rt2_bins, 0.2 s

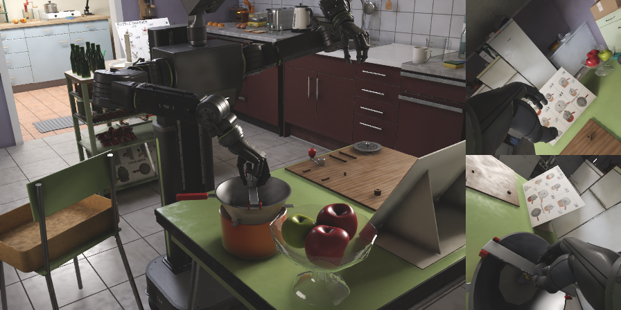R 618 -190 173, 2 -7 -100, 71 70 -3, 19, tips 13 23 104, 20 53 105, 5 55 104, -8 35 50, -18 34 45. L 522 258 399, 25 -5 -97, -95 17 -26, 42, tips 12 -12 104, 20 -66 105, 5 -67 105, -8 -34 55, -18 -33 50. Camera 1502 -818 671, -78 51 -37, 56 83 -4

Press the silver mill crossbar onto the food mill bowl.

0 128 128 129 128 128 128 244 128 128 128 128 128 128 128 128 128 128 128 128 128 129 127 128 128 128 128 128 128 122 128 128 128 128 128 128 128 128 128 128 128 128 128 128 128
